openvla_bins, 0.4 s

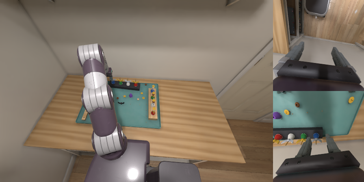R -227 -94 891, -1 42 91, -100 2 -2, 49. L -468 421 327, 0 61 79, -7 79 -61, 94. Base. Head -86 52. Camera 1592, 0 -61 -79

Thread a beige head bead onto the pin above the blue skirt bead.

113 175 104 132 101 95 117 128 128 128 128 128 128 255 128 128 128 128 128
